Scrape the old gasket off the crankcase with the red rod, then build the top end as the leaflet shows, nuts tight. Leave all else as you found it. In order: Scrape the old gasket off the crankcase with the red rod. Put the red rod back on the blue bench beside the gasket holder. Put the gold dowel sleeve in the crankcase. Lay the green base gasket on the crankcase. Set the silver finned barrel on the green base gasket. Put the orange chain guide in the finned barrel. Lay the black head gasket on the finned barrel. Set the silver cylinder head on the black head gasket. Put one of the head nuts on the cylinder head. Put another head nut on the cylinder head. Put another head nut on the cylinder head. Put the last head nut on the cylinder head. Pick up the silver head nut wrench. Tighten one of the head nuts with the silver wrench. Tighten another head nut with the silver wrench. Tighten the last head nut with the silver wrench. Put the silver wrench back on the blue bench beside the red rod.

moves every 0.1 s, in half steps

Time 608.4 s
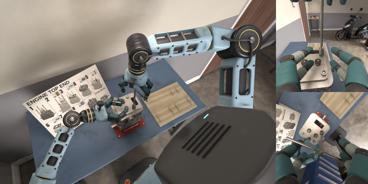C557 R504627336499600500593501462080t516450631i519546631m481552630r481454631e581569343 L490655330589525539540501408040t518528631i519472631m481472631r481528631e426651233

R501496498500536500500
R501496498500532500500
R501498498500528500500
R502498499501524498500
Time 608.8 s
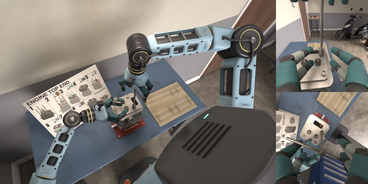C557 R504627336499600500588501452080t516450630i519546631m481553630r481454631e581568342 L490655330589525539540501408040t518528631i519472631m481472631r481528631e426651233

R502498499501522498500
R502496499500522500500
R502496499500522500500
R502496499500522500500
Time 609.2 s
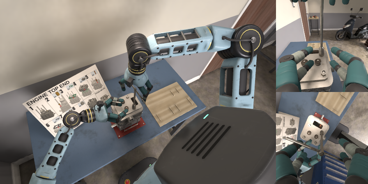C557 R504627336500600500586501448080t516449630i519546631m481553630r481454631e581568342 L490655330589525539540501408040t518528631i519472631m481472631r481528631e426651233

R502498499500524500500
R502498499500524500500m500493501
R502498499500524500500t503505501i500499500m500492501r500501500
R502498501500522500500
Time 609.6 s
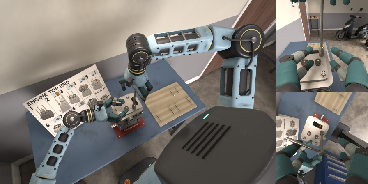C557 R504627336500600501583501444081t516449630i519546631m481553630r481454631e581568342 L490655330589525539540501408040t518528631i519472631m481472631r481528631e426651233

R502498501500522500500t503506501i500498500m500491501r500502500
R502498501500522500500t503507500i500496500m500489501r500504500
R502498499498524499500i500495500m500488501r500505500e498490491
R502498499498524499500i500497500m500489501r500503500
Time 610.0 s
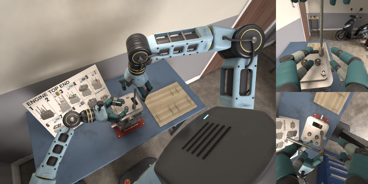C557 R504627336500600501581501441077t516450630i519543631m481553630r481457631e581567341 L490655330589525539540501408040t518528631i519472631m481472631r481528631e426651233

R502498499500524500500t503506501i500500501m500490501r500499500
R502496501500524500500t503505501i500502500m500492501
R504496501500524500500i500503500r500497500
R502498501500524500500t503505501i500503500m500493501
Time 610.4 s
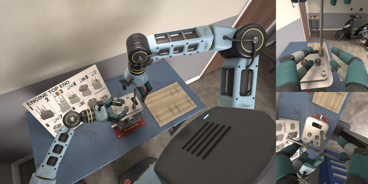C557 R504627336500600500578500437078t516449630i519543631m481553630r481457631e581566341 L490655330589525539540501408040t518528631i519472631m481472631r481528631e426651233

R502498499500524500500t503504501r500498500
R502498499500524500500r500498500
R502498499500524500500m500493501
R502498499500524500500t503508501i500496500m500488501r500503500
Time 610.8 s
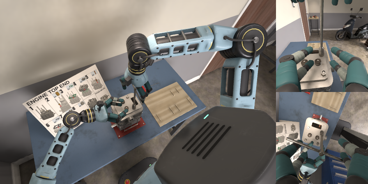C557 R504627336500600501575501434081t516448631i519545632m481553630r481455631e581566340 L490655330589525539540501408040t518528631i519472631m481472631r481528631e426651233

R502498499500524500500t503512501i500490500m500482501r500510500
R502498499498524499500t503516500i500484499m500476500r500516499
R502498499498524499500t503514501i500489500m500479501r500511500
R502498501500524500500t503511501i500498500m500484501r500502500
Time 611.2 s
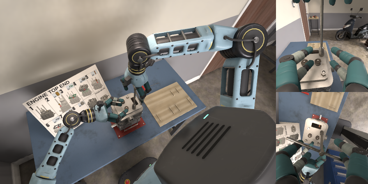C557 R504627336500600500572500430066t516451631i519533631m481551630r481467631e581566340 L490655330589525539540501408040t518528631i519472631m481472631r481528631e426651233

R502498501500524500500t502508501i500506501m500487501r500495501
R502498499500524500500t502506500i500509500m500489501r500492500
R502498499500524500500t503506501i500508500m500490501r500492500
Rt503505501i500506500m500491501r500493500
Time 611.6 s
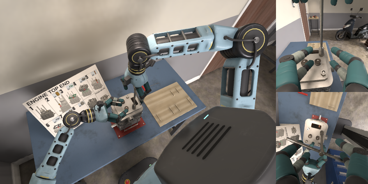C557 R504627336500600501569501428074t516449630i519539632m481553630r481461631e581566340 L490655330589525539540501408040t518528631i519472631m481472631r481528631e426651233

R502498501500520500500i500505500m500492501r500495500
Ri500504500r500496500
Rt503505501m500492501r500497500
Rt503508501i500499500m500489501r500501500
Rt503511501i500492500m500483501r500508500
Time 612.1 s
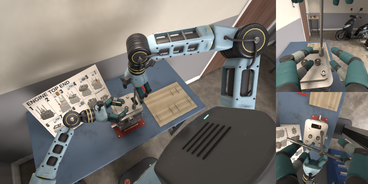C557 R504627336500600501568501427080t516448631i519544632m481553630r481456632e580565340 L490655330589525539540501408040t518528631i519472631m481472631r481528631e426651233

R502498499498522499500t503515500i500486499m500477500r500514499
R502498499498530499500t503515500
R502498499500536500500t503511501i500496500m500482501r500504500
R502498499500540500500t503508500i500504500m500486501r500496500
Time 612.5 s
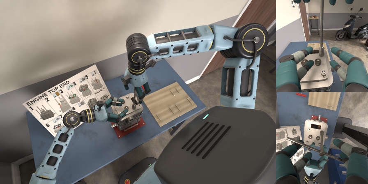C557 R504627336500600501564500423065t516451631i519532631m481552630r481468631e580565340 L490655330589525539540501408040t518528631i519472631m481472631r481528631e426651233

R503498497500540500500t503506501i500508501m500488502r500492501
R502498499499542502500t503506501i500509500m500490501r500492500
R502498499499542502500t503506501i500507500m500491501r500493500
R502498499500544500500t503506501i500506500m500491501r500494500
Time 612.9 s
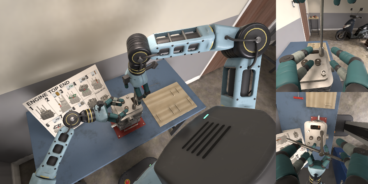C557 R504627336499600501555501417077t514447630i519541632m481554630r481460631e581564339 L490655330589525539540501408040t518528631i519472631m481472631r481528631e426651233

R501500498500496500500r500496500
R501500498i500502500
hold
hold
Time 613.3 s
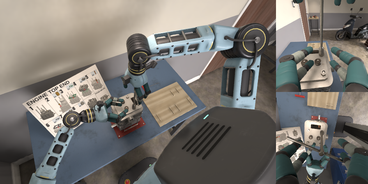C557 R504627336499600501561501421079t517449631i519544632m481553630r481456631e581565340 L490655330589525539540501408040t518528631i519472631m481472631r481528631e426651233

hold
R502500499500492500500t502508501i500497500m500488502r500503500
R502500499500472500500m500487502
R502500499500450500500i500497500
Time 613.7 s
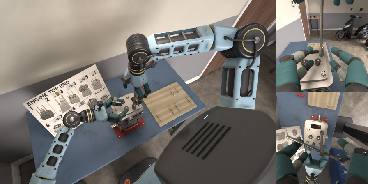C557 R504627336499600501565501424075t518452631i519542632m481549631r481458631e581566340 L490655330589525539540501408040t518528631i519472631m481472631r481528631e426651233

R502498499500434500500t501508500i500494500m500487500r500506500
R504498499500424500500t500501500i500502500m500498500r500498500e496516514
R504496499500418500500t500504499i500499499m500498499r500501499
R504482499500420500500t500507500i500489499m500490499r500512499
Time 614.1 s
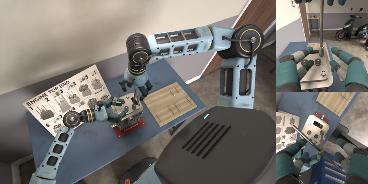C557 R504627336499600500590501456067t519457631i519541632m481541632r481459631e581568342 L490655330589525539540501408040t518528631i519472631m481472631r481528631e426651233

R504466501500424500500t500504500i500496500m500496500r500504500
R502456499500432500500t500505500i500495500m500495500r500505500
R503456497500442500500i500497500m500497500r500503500
R503470497500462500500t500514497i500478495m500479495r500522495
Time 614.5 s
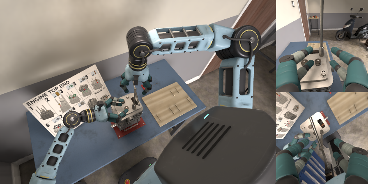C557 R504621336499600500600501496055t519464631i519534631m481535631r481466631e581570344 L490655330589525539540501408040t518528631i519472631m481472631r481528631e426651233

Rt500503500i500499500m500498500r500501500
R502494499m500502500
hold
hold
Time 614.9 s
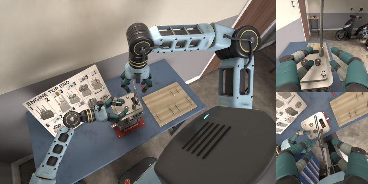C557 R504619336499600500600501504047t519467631i519531631m481531631r481469631e581570344 L490655330589525539540501408040t518528631i519472631m481472631r481528631e426651233

Ri500502500
R502506499500496500500t500504499i500493499m500494499r500507499
R502518499500490500500t500516496i500475493m500475493r500525493
R501530496500484500500t500505500i500495500m500495500r500505500
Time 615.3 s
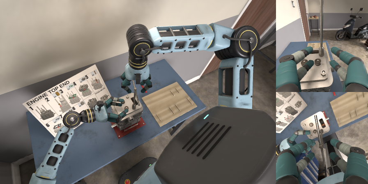C557 R504620336499600500600501506039t519472630i519526630m481526630r481474630e581570344 L490655330589525539540501408040t518528631i519472631m481472631r481528631e426651233

R501536496500482500500t500503501i500498501m500498501r500501501e497508505
R501538496500482500500t500501502i500503503m500503503r500497503
R499538496500482500500
R502532494500484500500t500502499i500496499m500497499r500504499
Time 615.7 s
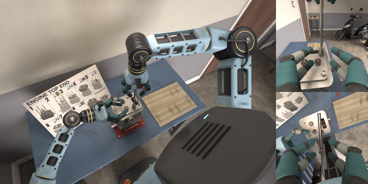C557 R504626335500600500599500517029t519477631i519523631m481522631r481477631e580572345 L490655330589525539540501408040t518528631i519472631m481472631r481528631e426651233

R501520496t500511496i500482494m500483494r500518494
Rt500501500i500499500m500499500r500501500
Rt500507499i500490497m500490498r500510497
Rt500496503i500508503m500507503r500492503
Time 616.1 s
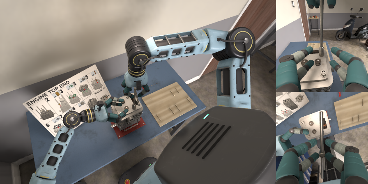C557 R504629335500600500598500521015t519483630i519514629m481514629r481486629e580573346 L490655330589525539540501408040t518528631i519472631m481472631r481528631e426651233

Rt500502501i500499502m500500502r500501502
Rt500502501i500500502m500500502
Rt500504500i500497501r500503501
Rt500504500i500495500m500496500r500505500
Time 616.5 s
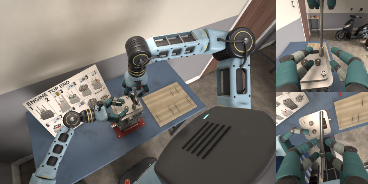C557 R504629335500600500598500521013t519485631i519514631m481515631r481486631e580573346 L490655330589525539540501408040t518528631i519472631m481472631r481528631e426651233

Rt500504500i500495500m500495500r500505500
Rt500504500i500495500r500505500
Rt500504500i500495500m500496500r500505500
Rt500504500i500495500m500495500r500505500
